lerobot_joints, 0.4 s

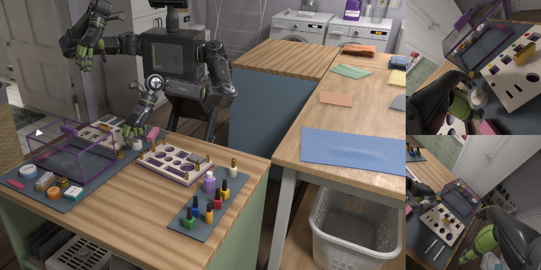R joints 97 31 -52 104 68 -116 59, 474 -132 286, 0 0 -100, 100 0 0, 96, tips 15 -12 123, 21 106 124, 4 106 125, -13 107 122, -28 104 102. L joints 71 27 -63 92 49 -79 40, 582 78 49, 0 0 -100, -96 28 0, 57, tips 15 -11 124, 24 -83 125, 7 -83 125, -10 -41 66, -22 -39 59. Torso joints 353. Base. Camera 1535 667 698, -82 -27 -50, -32 95 1
{"right_j1.pos": 96.8, "right_j2.pos": 30.9, "right_j3.pos": -51.6, "right_j4.pos": 104.2, "right_j5.pos": 68.1, "right_j6.pos": -115.5, "right_j7.pos": 59.5, "right_grip.pos": 100, "right_thumb_x.pos": 14.9, "right_thumb_y.pos": -11.9, "right_thumb_z.pos": 123.1, "right_index_x.pos": 21.1, "right_index_y.pos": 105.6, "right_index_z.pos": 124.2, "right_middle_x.pos": 3.9, "right_middle_y.pos": 106.2, "right_middle_z.pos": 125.3, "right_ring_x.pos": -12.6, "right_ring_y.pos": 106.7, "right_ring_z.pos": 121.6, "right_little_x.pos": -28.2, "right_little_y.pos": 104.3, "right_little_z.pos": 102.2, "left_j1.pos": 70.8, "left_j2.pos": 27.2, "left_j3.pos": -63.2, "left_j4.pos": 91.5, "left_j5.pos": 48.7, "left_j6.pos": -79.2, "left_j7.pos": 40.0, "left_grip.pos": 60, "left_thumb_x.pos": 15.0, "left_thumb_y.pos": -10.7, "left_thumb_z.pos": 124.2, "left_index_x.pos": 23.5, "left_index_y.pos": -82.8, "left_index_z.pos": 125.2, "left_middle_x.pos": 6.7, "left_middle_y.pos": -82.8, "left_middle_z.pos": 125.1, "left_ring_x.pos": -10.1, "left_ring_y.pos": -40.6, "left_ring_z.pos": 65.8, "left_little_x.pos": -21.7, "left_little_y.pos": -39.0, "left_little_z.pos": 59.2, "t1.pos": 353.2, "forward.pos": 0.0, "left.pos": 0.0, "turn_left.pos": 0.0}

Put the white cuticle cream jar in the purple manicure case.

{"right_j1.pos": 96.8, "right_j2.pos": 30.9, "right_j3.pos": -51.6, "right_j4.pos": 104.2, "right_j5.pos": 68.1, "right_j6.pos": -115.5, "right_j7.pos": 59.5, "right_grip.pos": 100, "right_thumb_x.pos": 14.9, "right_thumb_y.pos": -11.9, "right_thumb_z.pos": 123.1, "right_index_x.pos": 21.1, "right_index_y.pos": 105.6, "right_index_z.pos": 124.3, "right_middle_x.pos": 3.9, "right_middle_y.pos": 106.2, "right_middle_z.pos": 125.3, "right_ring_x.pos": -12.6, "right_ring_y.pos": 106.7, "right_ring_z.pos": 121.6, "right_little_x.pos": -28.2, "right_little_y.pos": 104.3, "right_little_z.pos": 102.2, "left_j1.pos": 69.4, "left_j2.pos": 27.3, "left_j3.pos": -63.7, "left_j4.pos": 91.1, "left_j5.pos": 47.6, "left_j6.pos": -77.6, "left_j7.pos": 39.9, "left_grip.pos": 60, "left_thumb_x.pos": 14.6, "left_thumb_y.pos": -10.3, "left_thumb_z.pos": 124.2, "left_index_x.pos": 23.5, "left_index_y.pos": -82.8, "left_index_z.pos": 125.2, "left_middle_x.pos": 6.7, "left_middle_y.pos": -82.9, "left_middle_z.pos": 125.0, "left_ring_x.pos": -10.1, "left_ring_y.pos": -40.6, "left_ring_z.pos": 65.5, "left_little_x.pos": -21.6, "left_little_y.pos": -39.0, "left_little_z.pos": 59.3, "t1.pos": 353.2, "forward.pos": 0.0, "left.pos": 0.0, "turn_left.pos": 0.0}
